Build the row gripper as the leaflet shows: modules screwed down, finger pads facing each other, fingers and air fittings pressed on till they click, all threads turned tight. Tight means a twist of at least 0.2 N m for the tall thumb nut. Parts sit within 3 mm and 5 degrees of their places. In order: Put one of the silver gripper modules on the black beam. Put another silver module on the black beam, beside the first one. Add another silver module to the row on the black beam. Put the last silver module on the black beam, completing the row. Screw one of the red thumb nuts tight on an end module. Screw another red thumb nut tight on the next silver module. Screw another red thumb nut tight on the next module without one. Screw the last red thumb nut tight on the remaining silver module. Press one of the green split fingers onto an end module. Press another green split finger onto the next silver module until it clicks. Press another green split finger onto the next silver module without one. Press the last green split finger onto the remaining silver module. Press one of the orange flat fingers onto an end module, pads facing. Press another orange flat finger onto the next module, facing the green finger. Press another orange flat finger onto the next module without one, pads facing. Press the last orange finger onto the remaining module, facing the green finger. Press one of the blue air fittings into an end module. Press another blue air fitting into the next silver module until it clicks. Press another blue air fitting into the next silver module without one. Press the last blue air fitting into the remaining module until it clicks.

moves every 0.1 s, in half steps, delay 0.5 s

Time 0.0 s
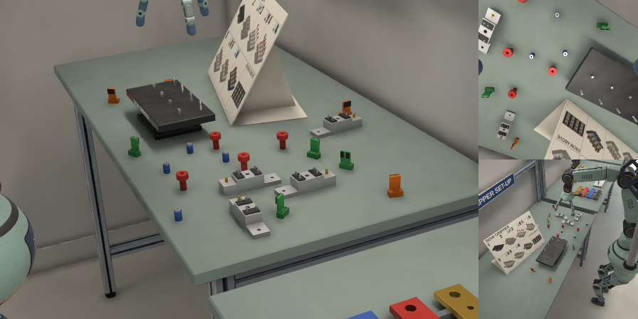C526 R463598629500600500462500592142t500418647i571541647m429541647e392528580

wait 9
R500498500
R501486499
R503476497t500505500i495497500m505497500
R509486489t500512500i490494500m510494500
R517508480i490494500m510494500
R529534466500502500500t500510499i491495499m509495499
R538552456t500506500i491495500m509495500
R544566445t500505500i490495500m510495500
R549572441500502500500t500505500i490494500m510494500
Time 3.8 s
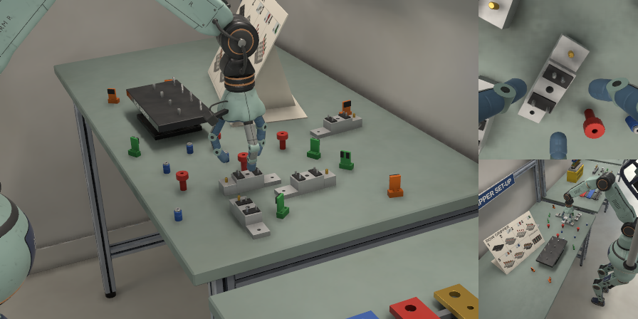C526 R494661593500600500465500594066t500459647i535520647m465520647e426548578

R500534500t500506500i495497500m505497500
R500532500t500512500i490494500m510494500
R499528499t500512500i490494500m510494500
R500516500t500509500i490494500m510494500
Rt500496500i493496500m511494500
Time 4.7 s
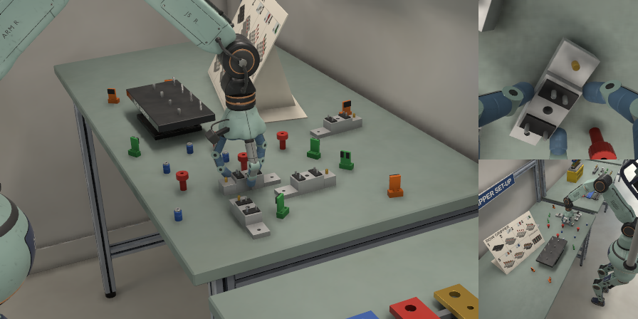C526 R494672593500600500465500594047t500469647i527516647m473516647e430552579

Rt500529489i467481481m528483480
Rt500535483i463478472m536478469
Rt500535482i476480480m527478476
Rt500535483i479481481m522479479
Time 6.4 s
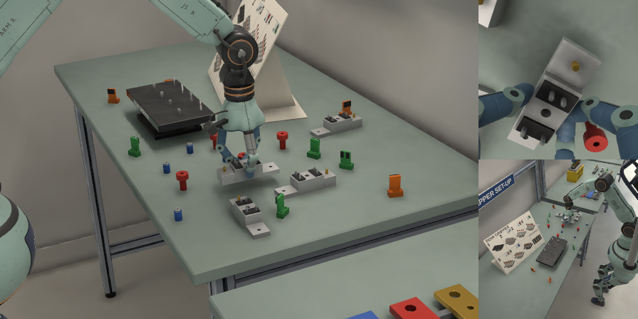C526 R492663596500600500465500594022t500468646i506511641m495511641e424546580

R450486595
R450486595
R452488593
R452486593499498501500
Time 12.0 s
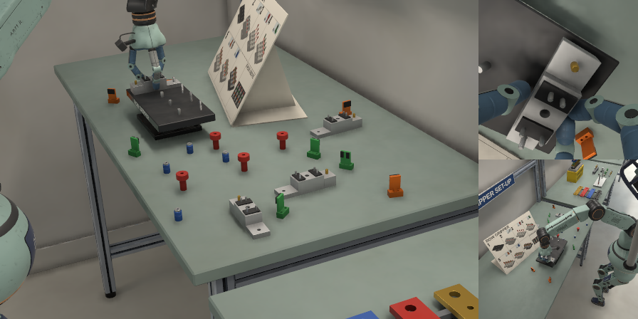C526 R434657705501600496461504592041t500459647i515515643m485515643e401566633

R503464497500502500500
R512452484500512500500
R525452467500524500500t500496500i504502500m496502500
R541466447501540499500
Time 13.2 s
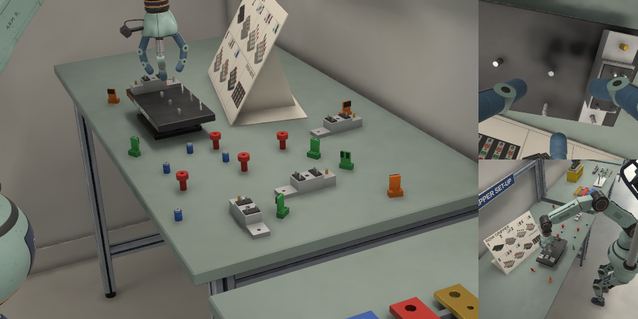C526 R448646687501600497505503600066t500459647i535520647m465521646e406553618

R566506415500562497500
R565504416499560499500
R563504417500560500500
R565506416501562499500
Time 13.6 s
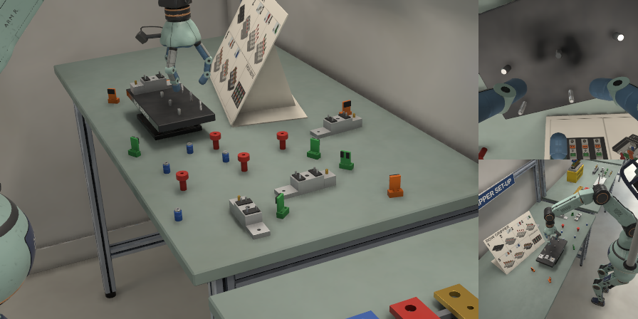C526 R462648669501600498550502586066t500459647i535520647m465521646e411550609

R565506416500562497500
R565506416500562497500
R565506416501562499500
R565506416500560500500
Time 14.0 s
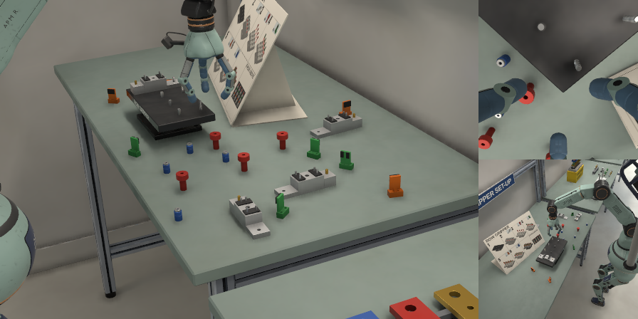C526 R476649650500600498584501555066t500459647i535520647m465521646e417549601

R563506415500560500500
R563506415499562499500
R565506416500562497500
R565506416500560497500
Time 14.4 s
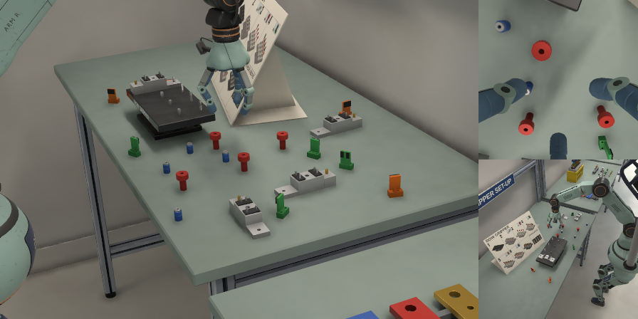C526 R491650632501600499599500510066t500459647i535520647m465521646e423551593

R566506415500562500500
R565506416500562500500
R563508417501560499500
R555518427500552497500
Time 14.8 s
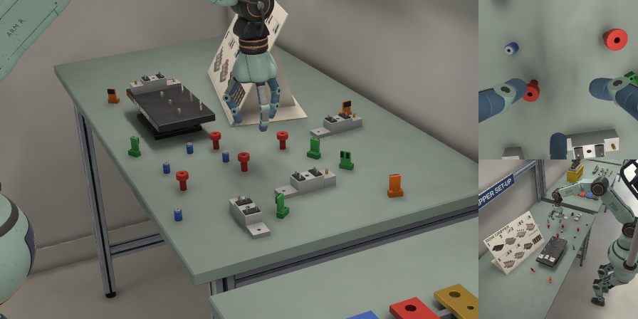C526 R505651614500600499593500464066t500459647i535520647m465521646e431555586

R545528439499544499500
R529536463500528500500
R514534485500512500500
R504522496499504499500
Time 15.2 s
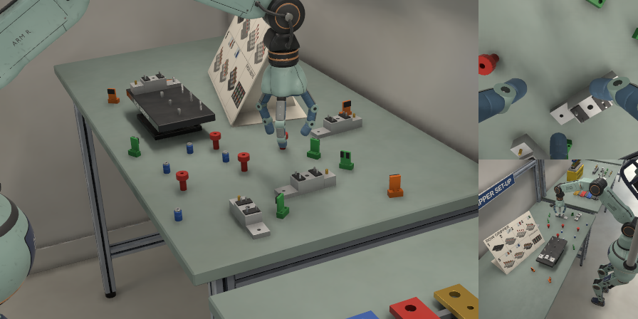C526 R519653595499600500567500426066t500459647i535520647m465521646e440564578

hold
hold
hold
R494516500
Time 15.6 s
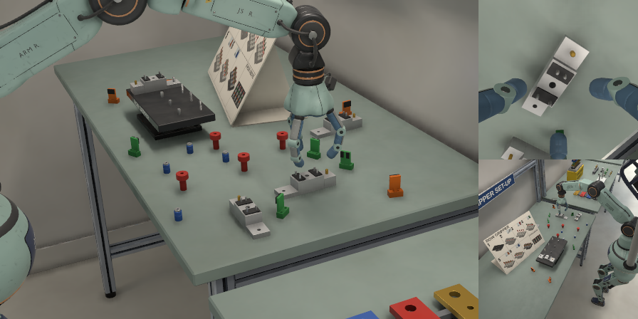C526 R527659584499600500544501410066t500459647i535520647m465521646e446573574

R492532499
R494538500
R499536499t500506500i495497500m505497500
R500532500t500512500i490494500m510494500
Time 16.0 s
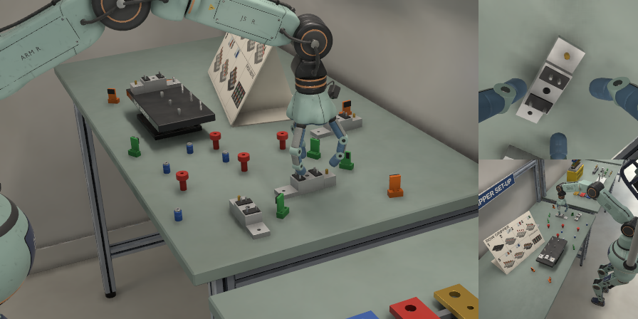C526 R528661584500600500543500410066t500459647i535520647m465521646e446573574

R500530500t500512500i490494500m510494500
R500518500t500512500i489494500m510494500
Rt500497500i489494500m510494500
Ri501500500m510493500
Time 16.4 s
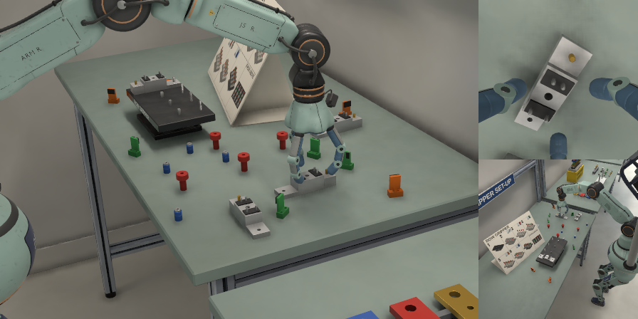C526 R527667584500600500543500410066t500459647i535520647m465521646e446574574

Rm505496499
Rm505496499
Rt500507498i491495497m507495497
Rt500521493i474485488m522486487
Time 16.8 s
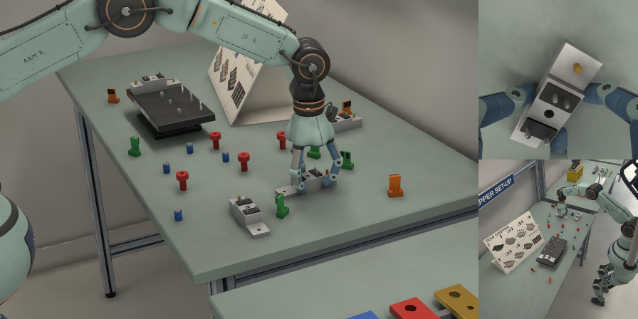C526 R527672584500600500543500410044t500469648i525515647m475516647e447576574

Rt500532486i463479476m533479475
Rt500535483i468479476m532477472
Rt500537481i481480484m521478480
Ri479481481m523479478
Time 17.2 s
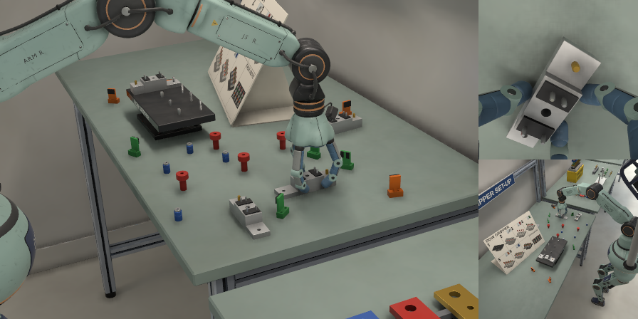C526 R527672584500600500543500410043t500464647i526515647m481512647e447576574

Rt500535483m522479478
hold
Ri478480480
hold
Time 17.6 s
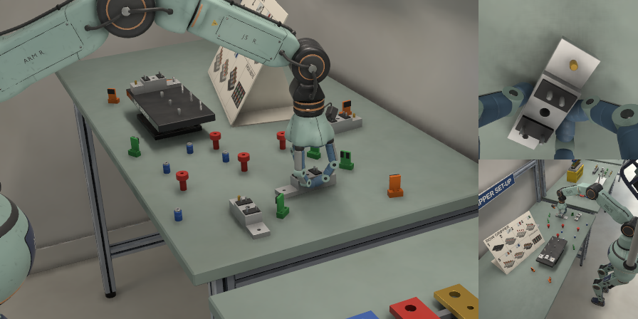C526 R527672584500600500543500410022t500467646i507510640m496510641e447576574

hold
hold
R500496500m522477477
hold
R500498500
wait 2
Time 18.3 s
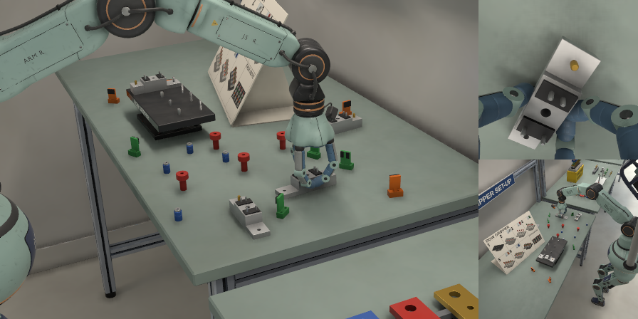C526 R527672584500600500543500410022t500467646i506511641m496511642e447576574

R497482503500496500500
R491468511500492500500
R476468530500476500500
R460476551500458500500
R445476570500442500500t500534484m522476476
R436476581500434500500
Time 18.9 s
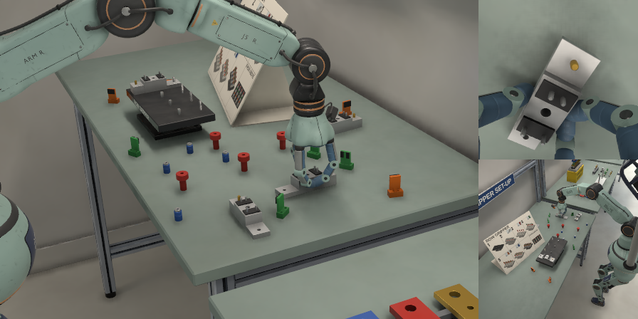C526 R527672584500600500543500410022t500467646i506511641m496511642e447575574

R433476584499430501500
R433474584499430501500m523479477
R431476585500430503500
R431476585500430503500
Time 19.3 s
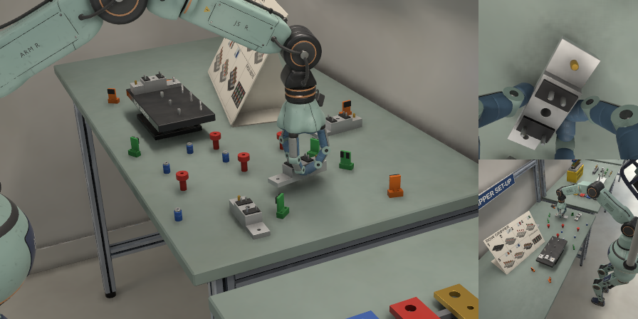C526 R520666592500600499563499422022t500467646i506511641m496511642e441566579

R434476585500430503500
R434474585500430503500
R431476585500430503500
R433476584500430503500
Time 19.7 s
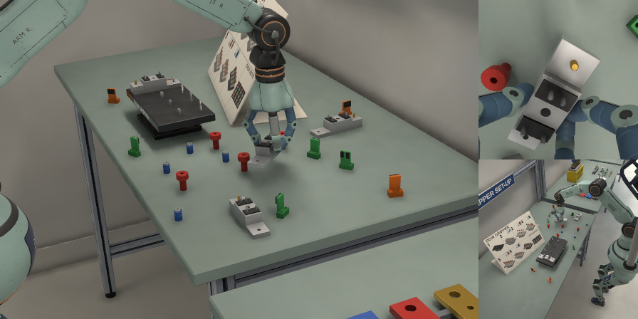C526 R506661610501600499593499464022t500467646i506511641m496511642e431556587

R431476585500428503500
R433476584499430501500
R432476587499430501500
R433476584500430503500
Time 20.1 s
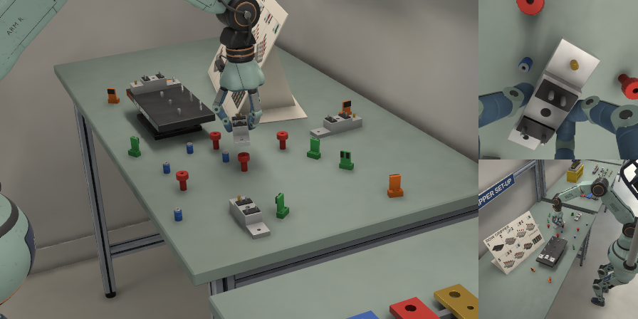C526 R491656628500600498599500517022t500467646i506511641m496511642e423551594

R433476584500430503500
R433476584498430504500
R432476587498430504500
R434478585500430503500
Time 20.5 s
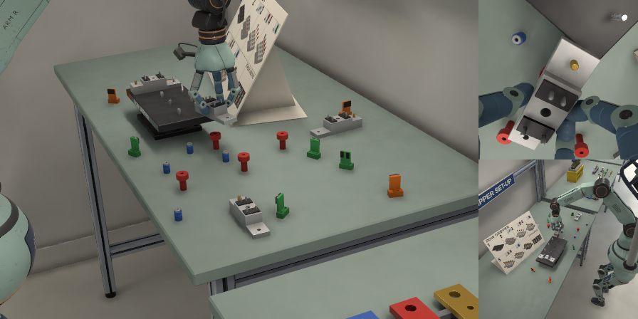C526 R476651647501600497576501565022t500467646i506511641m496511642e415548601

R433478584500430503500
R433480581500432503500
R440494572500440503500
R453512558500452503500
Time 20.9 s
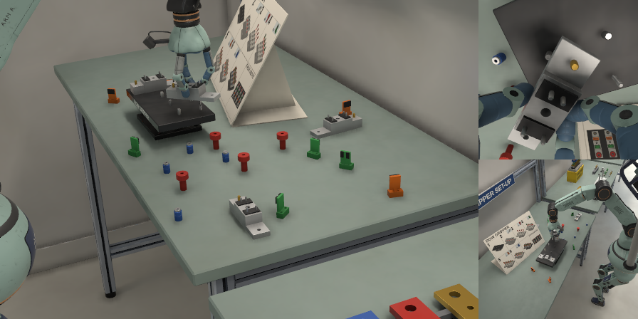C526 R461646665500600496532503595022t500467646i506511641m496511642e408548609

R474526537500470503500
R488532516500486500500
R496522504500496500500
hold
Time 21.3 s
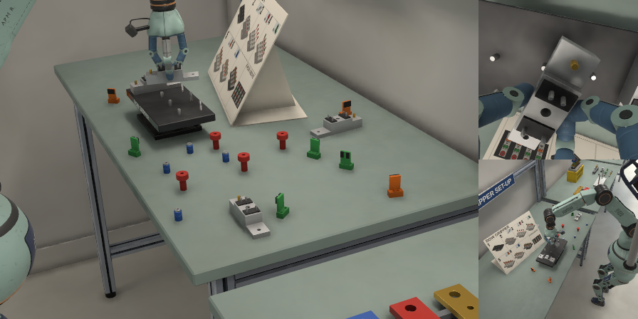C526 R446642683501600496480504598022t500467646i506511641m496511642e403550617

hold
hold
hold
R500502500
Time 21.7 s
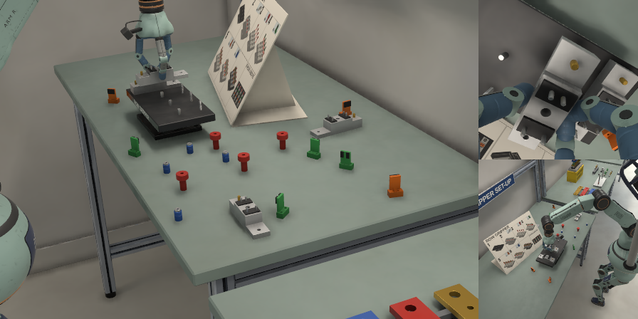C526 R441648690501600496461504592022t500467646i506511641m496511642e403554621

R499506499
R499510499500502500500
R500508500
R500508500
R500508500
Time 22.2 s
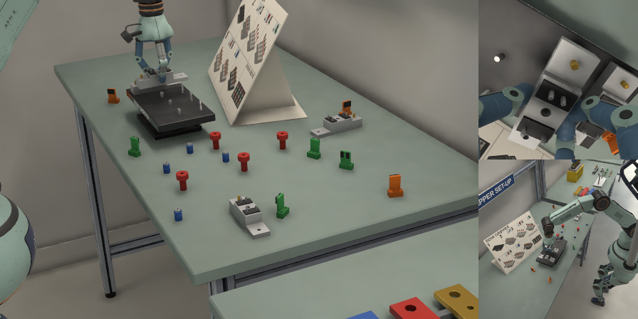C526 R441648690500600496462504592022t500467646i506511641m496511642e403554621

R500510500
R500510500
R500510500
R499508499
